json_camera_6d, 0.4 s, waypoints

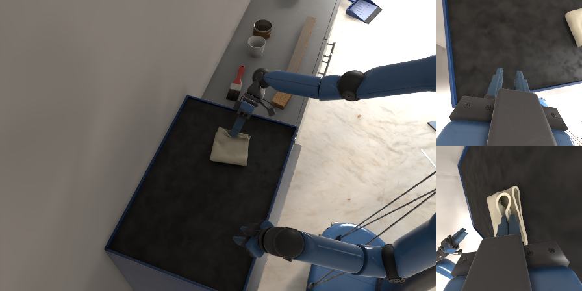R 59 -46 1484, -45 88 18, 12 -14 98, 6. L 71 271 1208, -48 11 87, 62 -66 43, 28. Camera 2212, 0 -55 -84
{"right": {"position": [0.059, -0.046, 1.484], "rotation": [-0.886, -0.463, 0.039, 0.117, -0.141, 0.983], "gripper": 0.006}, "left": {"position": [0.071, 0.271, 1.208], "rotation": [-0.621, -0.745, -0.245, 0.621, -0.658, 0.426], "gripper": 0.028}}

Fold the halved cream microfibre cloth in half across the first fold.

{"right": {"position": [0.059, -0.046, 1.483], "rotation": [-0.886, -0.463, 0.039, 0.116, -0.140, 0.983], "gripper": 0.020}, "left": {"position": [0.072, 0.270, 1.208], "rotation": [-0.621, -0.744, -0.245, 0.620, -0.658, 0.426], "gripper": 0.028}}
